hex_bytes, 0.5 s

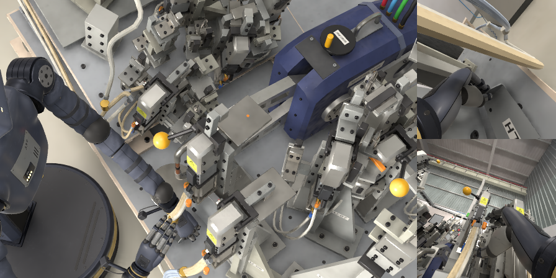R -92 1728 529, 55 7 83, 13 -99 0, 76, tips 15 1 124, 21 92 125, 4 93 125, -12 93 121, -28 94 107. L -28 2119 615, 22 98 3, -51 9 86, 0, tips 15 -41 124, 20 -53 126, 4 -52 124, -13 -50 122, -28 -49 109. Camera 2157, 2 91 42, 100 -2 0

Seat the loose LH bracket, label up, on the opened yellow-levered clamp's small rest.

80180080180080180035A8008008008008008008008008008008008008008008007549624387807FA7B3FFF8008008007FA8047EB8008008008057F2807800800800
